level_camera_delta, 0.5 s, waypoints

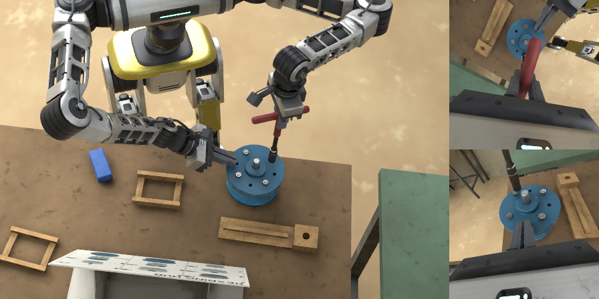R 104 1571 960, 84 55 -1, -1 0 -100, 3. L 209 1386 962, 1 100 -1, -27 1 96, 17. Base. Camera 2466, 5 84 53, 100 -6 0

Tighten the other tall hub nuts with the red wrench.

R499506500500500502503 L502505508500486500483 B500500500
